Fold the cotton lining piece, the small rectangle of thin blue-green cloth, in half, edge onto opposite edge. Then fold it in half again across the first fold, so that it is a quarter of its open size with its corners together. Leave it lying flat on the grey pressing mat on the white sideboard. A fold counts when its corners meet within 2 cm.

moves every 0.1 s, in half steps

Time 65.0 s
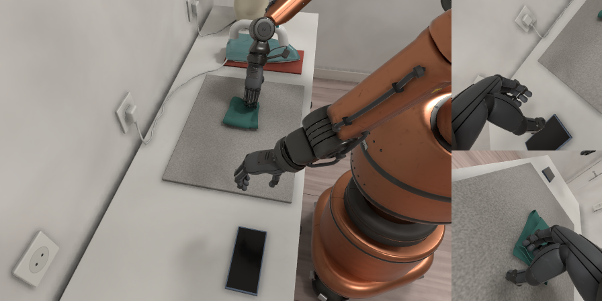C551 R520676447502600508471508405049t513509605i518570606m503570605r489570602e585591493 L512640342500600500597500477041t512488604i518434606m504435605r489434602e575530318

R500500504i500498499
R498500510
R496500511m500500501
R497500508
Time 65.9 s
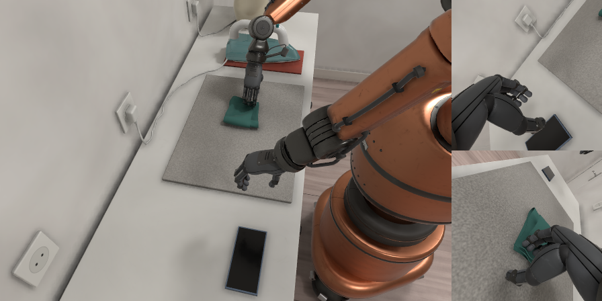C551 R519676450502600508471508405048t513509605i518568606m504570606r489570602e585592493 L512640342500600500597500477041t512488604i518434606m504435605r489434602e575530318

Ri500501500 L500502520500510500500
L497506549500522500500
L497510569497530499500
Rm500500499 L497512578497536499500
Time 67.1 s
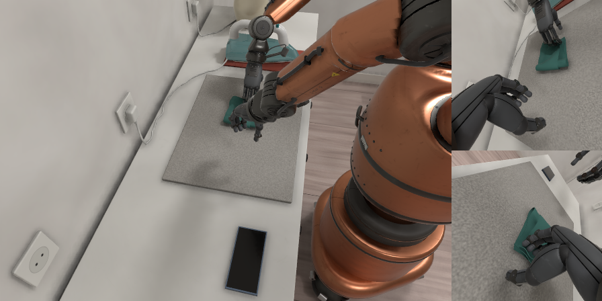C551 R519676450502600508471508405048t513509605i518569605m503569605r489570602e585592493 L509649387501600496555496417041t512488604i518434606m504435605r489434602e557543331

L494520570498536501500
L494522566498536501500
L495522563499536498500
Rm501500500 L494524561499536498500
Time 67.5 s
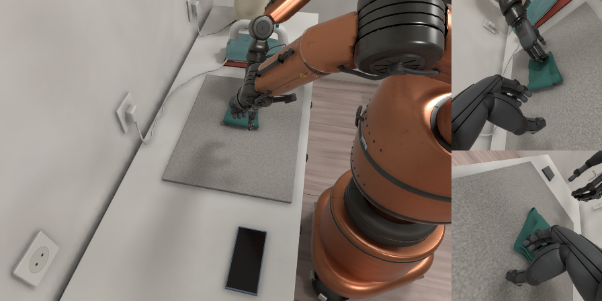C551 R519676450502600508471508405048t513509605i518569605m503569606r489570602e585592493 L508654402500600494530494405041t512488604i518434606m504435605r489434602e550553337

L493526560500536500500
L494526555498536501500
L496526550497536499500
L496528545499538498500
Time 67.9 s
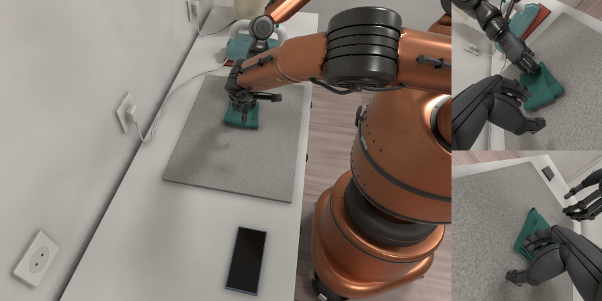C551 R519676450502600508471508405048t513509605i518569605m504569605r489570602e585592493 L506660414499600493502493400041t512488604i518434606m504435605r489434602e544565344

Ri499502500 L495530539499538498500
L495530535498536501500
Ri499502499m499500499 L497534532498532501500
Ri500501499 L496538530500528500500
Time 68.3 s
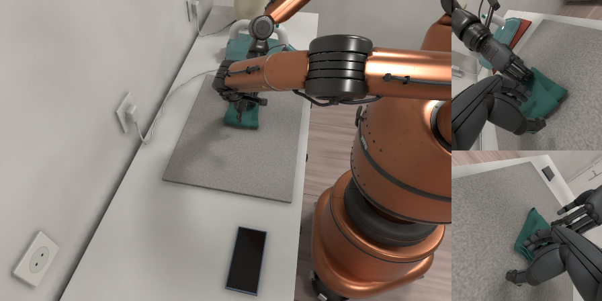C551 R519676450502600508471508405048t513509605i517570605m503569605r489570602e585592493 L505667421498600492476492403041t512488604i518434606m504435605r489434602e541578352

L495540519500518500500
L498534510
Rm500500501 L500526504
Ri500500501 L501518502
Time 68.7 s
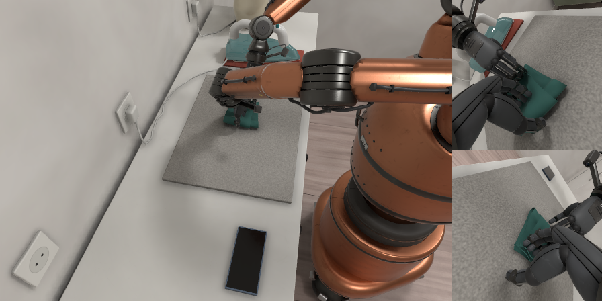C551 R519676450502600508471508405048t513509605i517570604m503569605r489570602e585592493 L505674423498600492471492405041t512488604i518434606m504435605r489434602e541587357

L500510500
hold
hold
Ri501500500 L499500494
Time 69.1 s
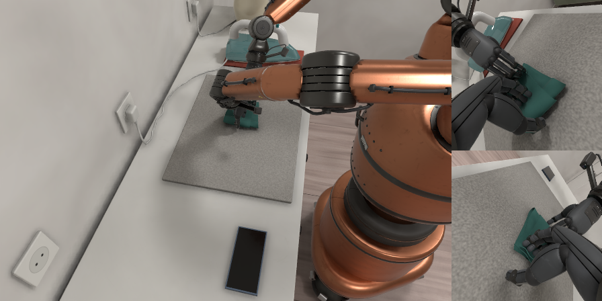C551 R519676450502600508471508405048t513509605i517570605m503569605r489570602e585592493 L505675423497600492471492405041t512488604i518434606m504435605r489434602e541588358

L496502486
L493500479
L492500473
L491500469
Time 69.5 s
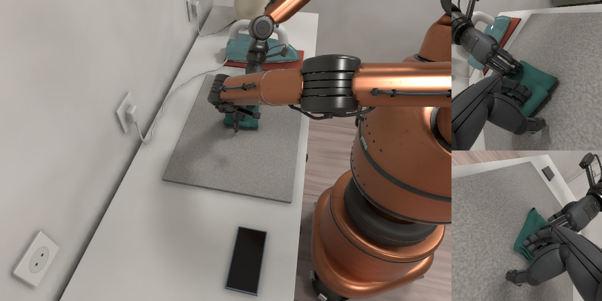C551 R519676450502600508471508405048t513509605i518569605m503570605r489570602e585592493 L503676418497600492471492405041t512488604i518433606m504434605r489434602e541588355

Rm501500500 L491500469
L491500469i500501499
L491500469
Rm500499500 L491500469i500502499
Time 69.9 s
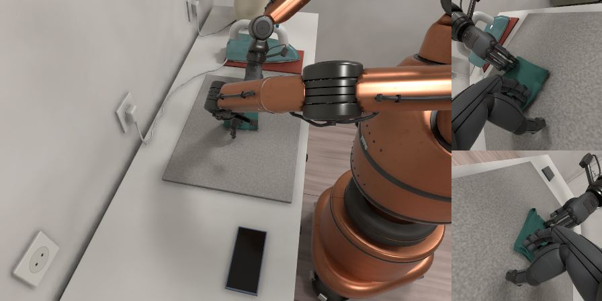C551 R519676450502600508471508405049t513509605i518570605m504571605r489570602e585592493 L502675413497600492471492405042t512488604i518432605m504434606r489434602e541588350

L492498471i500503500
Ri499499500 L492490477i500504500
Rm499498500 L494476481
L500454476i500500501
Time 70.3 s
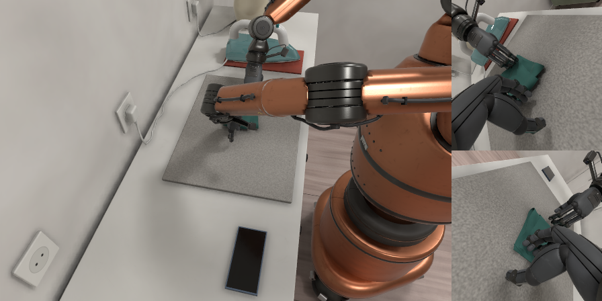C551 R519676450502600508471508405048t513509605i517570605m503570605r489570602e585592493 L500672407497600492471492405040t512488604i518435605m504434605r489434602e541586346

L507440466
L514440461i500499500
L518450462
L511470476
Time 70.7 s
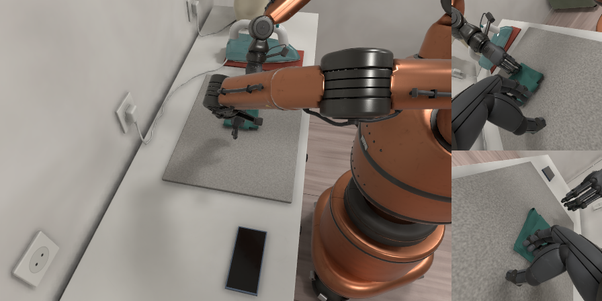C551 R519676450502600508471508405048t513509605i517569605m503569605r489570602e585592493 L503660399497600492471491405041t512488604i518434605m504434605r489434602e543574337

L503490492
Ri501500500
hold
hold
R500486500m501500500 L501492493
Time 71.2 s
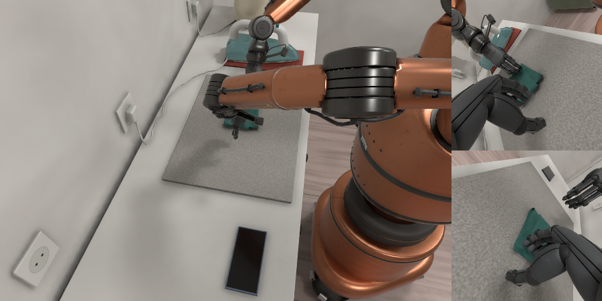C551 R519676450502600508471508405048t513509605i518570605m503569605r489570602e585592493 L503660398497600492471492405041t512488604i518434605m504434605r489434602e543573336

R501468502i500499500 L502482484
R504450505 L507472471
R506440508 L511466456
R509440516i499500500m499500500 L516460443
